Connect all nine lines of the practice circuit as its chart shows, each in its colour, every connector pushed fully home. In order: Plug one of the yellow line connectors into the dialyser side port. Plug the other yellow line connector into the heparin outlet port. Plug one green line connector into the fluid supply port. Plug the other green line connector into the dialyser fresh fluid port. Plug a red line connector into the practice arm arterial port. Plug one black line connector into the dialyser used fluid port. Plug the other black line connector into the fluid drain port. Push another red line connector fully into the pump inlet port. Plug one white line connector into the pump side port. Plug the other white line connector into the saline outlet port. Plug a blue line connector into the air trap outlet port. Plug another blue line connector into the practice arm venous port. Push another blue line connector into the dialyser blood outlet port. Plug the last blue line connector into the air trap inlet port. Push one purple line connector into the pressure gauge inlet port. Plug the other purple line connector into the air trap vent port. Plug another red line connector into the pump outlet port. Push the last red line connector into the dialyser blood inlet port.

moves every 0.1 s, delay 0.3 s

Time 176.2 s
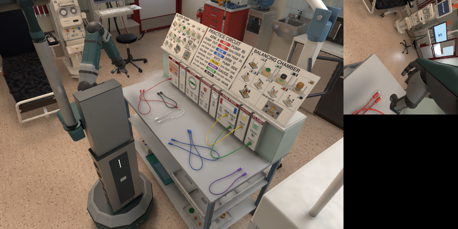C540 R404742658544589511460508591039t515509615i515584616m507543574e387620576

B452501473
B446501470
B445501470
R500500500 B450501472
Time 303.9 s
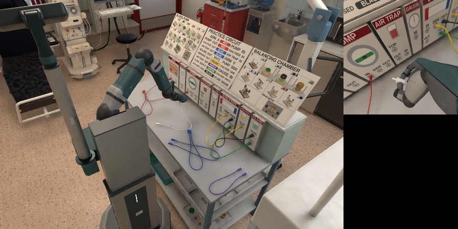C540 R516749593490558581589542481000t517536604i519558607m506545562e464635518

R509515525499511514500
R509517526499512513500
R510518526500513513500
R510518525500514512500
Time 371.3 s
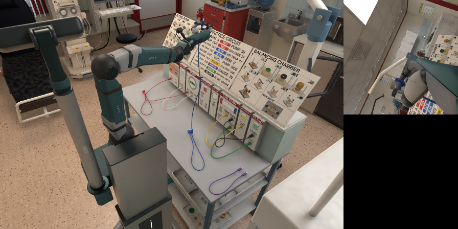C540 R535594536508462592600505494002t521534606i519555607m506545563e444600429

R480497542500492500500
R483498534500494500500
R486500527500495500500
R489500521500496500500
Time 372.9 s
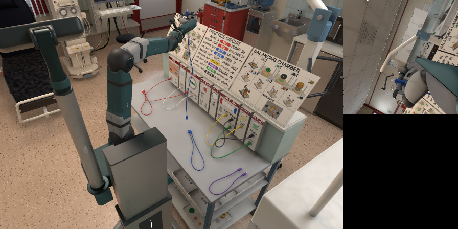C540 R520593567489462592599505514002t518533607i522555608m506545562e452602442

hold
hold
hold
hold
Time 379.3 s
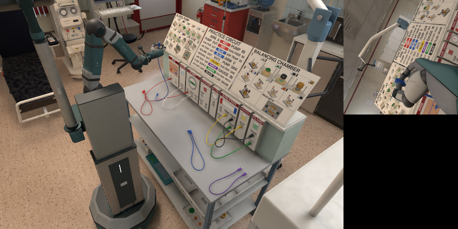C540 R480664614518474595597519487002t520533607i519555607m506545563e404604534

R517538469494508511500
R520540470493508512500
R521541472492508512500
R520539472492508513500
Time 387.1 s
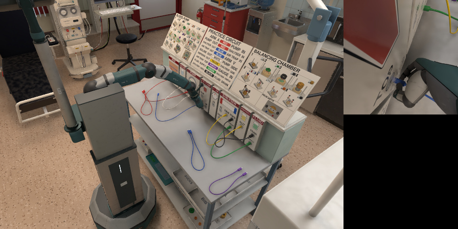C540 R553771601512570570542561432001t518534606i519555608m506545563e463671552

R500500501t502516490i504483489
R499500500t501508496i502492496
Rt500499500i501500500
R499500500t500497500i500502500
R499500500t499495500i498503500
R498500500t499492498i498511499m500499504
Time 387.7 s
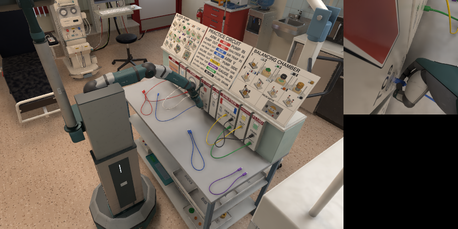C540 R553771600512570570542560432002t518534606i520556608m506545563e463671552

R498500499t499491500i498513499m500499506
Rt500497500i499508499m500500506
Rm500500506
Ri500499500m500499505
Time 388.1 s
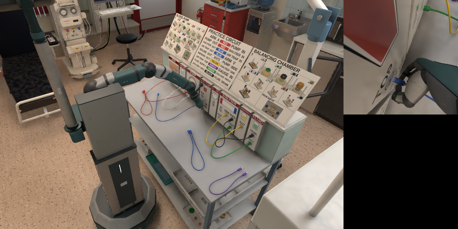C540 R552771600512570570542560432015t517525605i518566608m506544566e463670552

R499499499t499500500m500499505
R496496495m500500502
R491491490500501500500m500500502
R484484485
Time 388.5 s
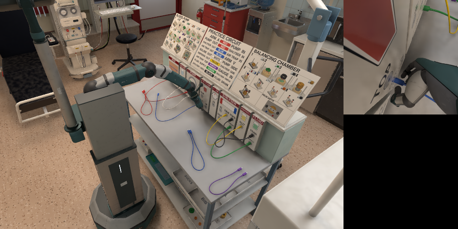C540 R552771600512570570542560432016t518525606i517569607m506544572e463670552

R478478481500501500500
R471472479
R466470480499499499500
R461472486498493496500
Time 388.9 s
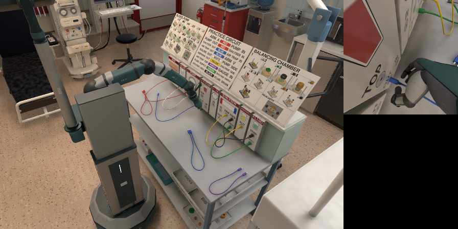C540 R548767595513570570541560432016t517525606i517568607m506543574e461657549

R460477494497488494500
R464481501497485493500
R469484506496484492500
R472486509496484492500
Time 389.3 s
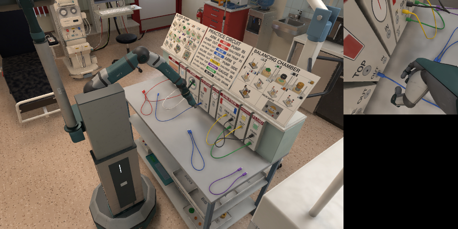C540 R531754587511571570550556435016t517525606i517568607m506543575e452638545

R473489511496484492500
R473490511496484492500
R474491511496485492500
R473490510496485491500
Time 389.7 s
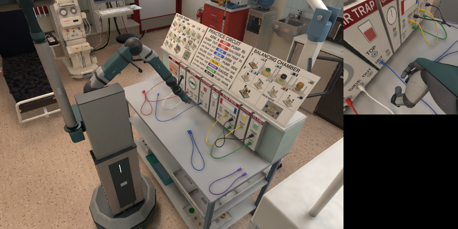C540 R518748590504574568571545446016t517525606i517568607m506543575e444628545

R472490510496485491500
R473491509496486491500
R477492509497487492500
R486495506498492495500
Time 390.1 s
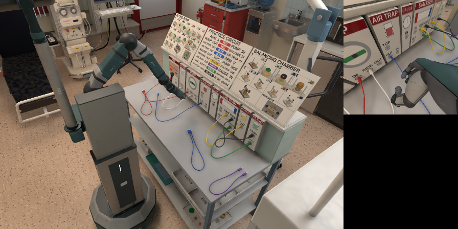C540 R508744593500577564585534460016t517525606i517568607m506543575e437623545

hold
hold
hold
B501500500
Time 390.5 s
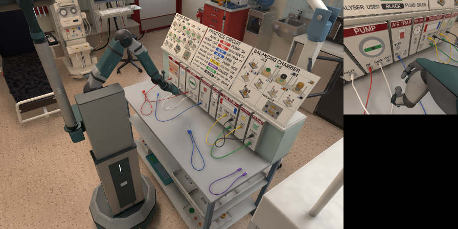C540 R500741595498579561593524472016t517525606i517568607m506543575e434620545

B509500500
B524500501
B539500502
B550500503
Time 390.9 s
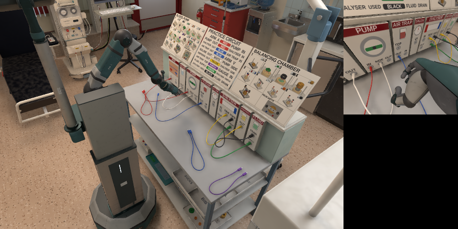C540 R500741596498579561593524472016t517525606i517568607m506543575e433620546

B553500504
B550500504
B541500503
B527500502
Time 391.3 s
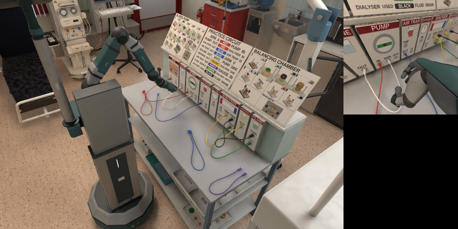C540 R490742612497579561593524473016t517525606i517568607m506543575e422620563

hold
hold
hold
hold
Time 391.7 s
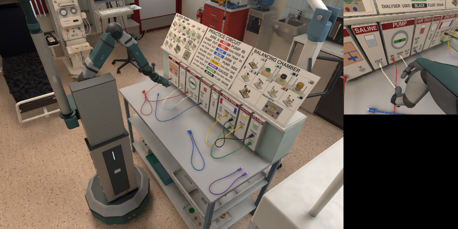C540 R481742625497580560593524473016t517525606i517568607m506543575e415620574

hold
hold
hold
hold
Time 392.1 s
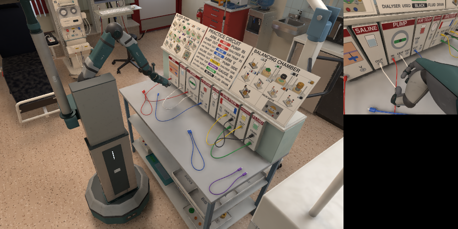C540 R481742625497579561593524473016t517525606i517568607m506543575e416620573

hold
R493507511499494497500
R486514521497488494500
R482519528497485492500
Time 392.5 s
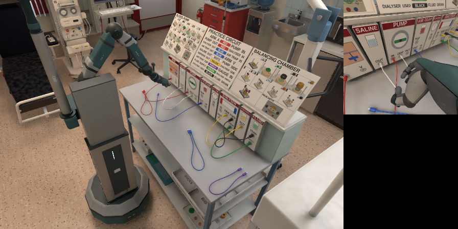C540 R481742625497579561593524473016t517525606i517568607m506543575e416620573

R481521529497484491500
R481524529497484490500
R481528528497485491500
R483537526498487492500
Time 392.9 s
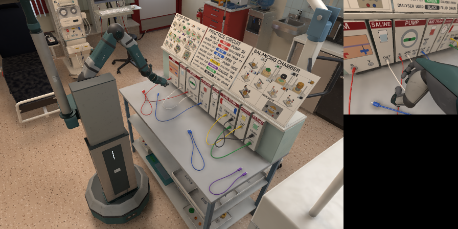C540 R475748633494582557598515489016t517525606i517568607m506543575e417625581

R486545522499489494500
R491547514499494496500
R496543506500497498500
R499534501
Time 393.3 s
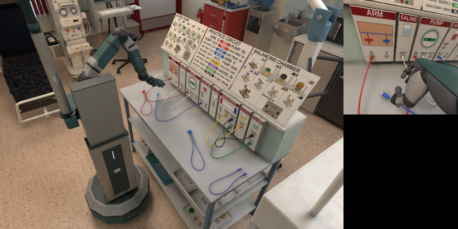C540 R468762644493585552599502510016t517525606i517568607m506543575e422638592

R500523499
R500512499
hold
hold
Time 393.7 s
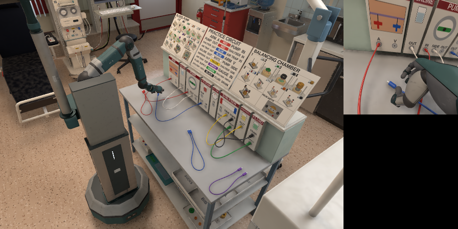C540 R466779646493586551599499514016t517525606i517568607m506543575e426651598

hold
hold
R502503506
R504506512500499500500
R504508515500498500500
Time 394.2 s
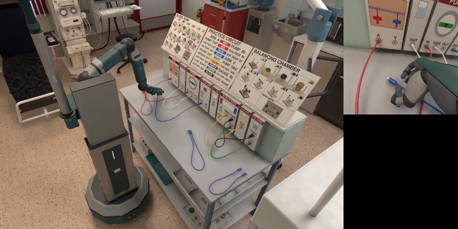C540 R466780646493586551599499514016t517525606i517568607m506543575e427652598

R503509513
R502510508500499500500
R501510504
R500509501
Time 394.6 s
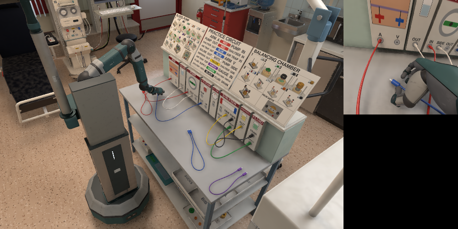C540 R468784652492586551599499516016t517525606i517568607m506543575e427656600

R500506500
R500503500
Rt500500501
hold
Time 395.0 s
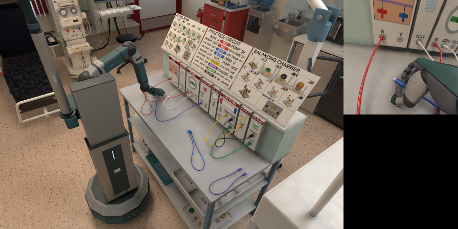C540 R468787653492586551599499517016t517525606i517568607m506543575e427660601

Ri500501500
Rt500504501i500496501
hold
Rt500504500i500495500
Rt500503500i501495500
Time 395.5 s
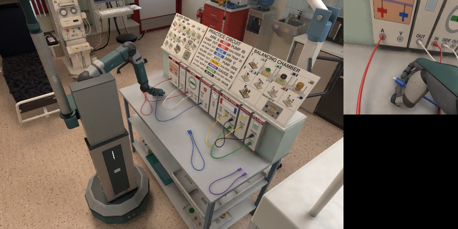C540 R468787653492586551599500517013t517527606i517567608m506543575e427660601

Ri501495500
Rt500502500i501495500
Rt499502500i500495500
R500502500t499503500i500495500
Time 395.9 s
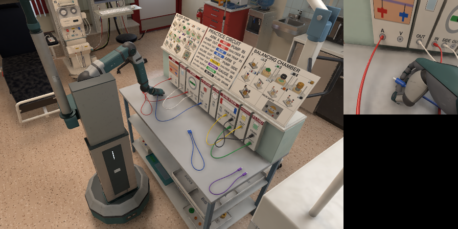C540 R468787653492586551599499517007t518530606i518562608m506543575e427660601

Ri499500500
Rt500506497i501495497m500500498
R500502500t501513494i502488493m500500497
Rt502517490i504483489m500500497
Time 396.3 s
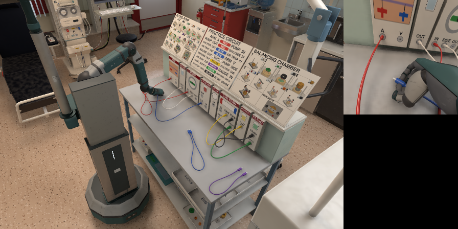C540 R468787653492586551599499517004t518532606i518558608m506543575e428660601

Rt502516491m500500497
Rt502518491i504483490m500500497
Rt502517492m500500497
Rm500500497
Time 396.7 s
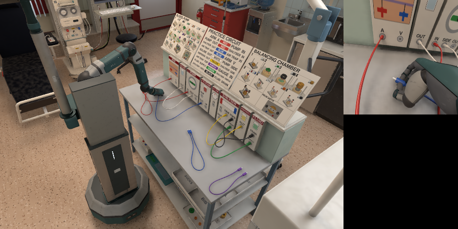C540 R468787653492586551599499517000t518535604i519557606m507544571e428660601

Rm500500497
hold
Ri504483489m500500497
hold
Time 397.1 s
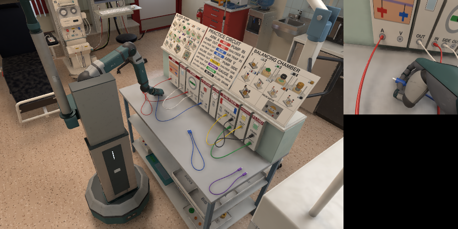C540 R468787653492586551599499517000t517535605i519556607m507544567e428660601

hold
Rm500501498
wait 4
R499496500502501500500
R499488500505503499500
R499479503509505499500t503515492i504484490
R500473505511507501500t502511495i502487493m500501499
